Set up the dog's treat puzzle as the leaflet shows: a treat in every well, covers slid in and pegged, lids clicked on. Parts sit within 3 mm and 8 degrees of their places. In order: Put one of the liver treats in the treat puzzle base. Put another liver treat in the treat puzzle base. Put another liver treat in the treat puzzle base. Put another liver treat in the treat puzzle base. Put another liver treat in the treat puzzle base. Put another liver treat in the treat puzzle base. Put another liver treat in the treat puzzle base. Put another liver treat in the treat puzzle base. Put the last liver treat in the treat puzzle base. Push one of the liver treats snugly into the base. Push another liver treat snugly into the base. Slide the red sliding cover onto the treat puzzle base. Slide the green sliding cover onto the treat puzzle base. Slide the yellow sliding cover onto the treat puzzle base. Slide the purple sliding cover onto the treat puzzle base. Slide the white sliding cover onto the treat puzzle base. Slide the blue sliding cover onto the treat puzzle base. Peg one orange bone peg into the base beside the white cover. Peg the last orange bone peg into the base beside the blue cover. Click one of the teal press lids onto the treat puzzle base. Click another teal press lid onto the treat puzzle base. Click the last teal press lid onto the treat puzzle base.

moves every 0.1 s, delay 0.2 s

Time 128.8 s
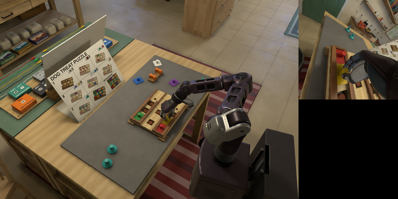C547 R528758461497600499407497463011t513526604i521549605m505549605r492536547l482535543e604696461

R498494503500503500500t500491500i500512500m500512500r500500501l500500501e525500483
R499487507500507499500t500490500i499513500m500514500r500497503l500499504e527499481
R501484518500512499500t500495500i499508500m500509500r500498505l500499503
R504487529500516499500r500499503l501498503
R505493539500519499500r500500502l501499503
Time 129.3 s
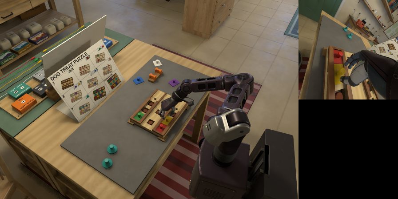C547 R528754463498600499405497469033t513516604i521562606m505561605r492534549l481534545e606697460

R506497543500521499500r500500502l501499503
R507500544500521499500l500500502
R508501544500521500500r500500502
R509501544500521499500r500500502l500500501
R508500544500521499500e517500488
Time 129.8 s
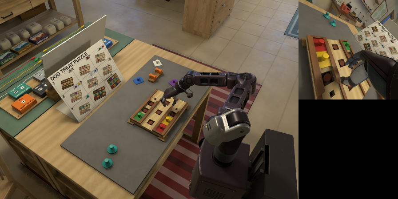C547 R532751481498600499400498500035t513516604i520563606m505563605r492534553l482533549e608695459

R508501545501521499500
R508501545501521499500r500500501
R508502545501522499500
R508501544500521499500
R507501544500521499500
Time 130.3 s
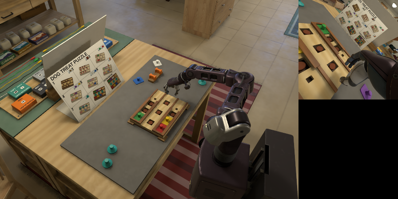C547 R536751503499600499406499535035t513516604i520563606m505563605r492533555l482532550e605695460

R506500544501521499500
R505501544501521499500
R506501544501521499500
R506502543501521499500
R506503543501521499500
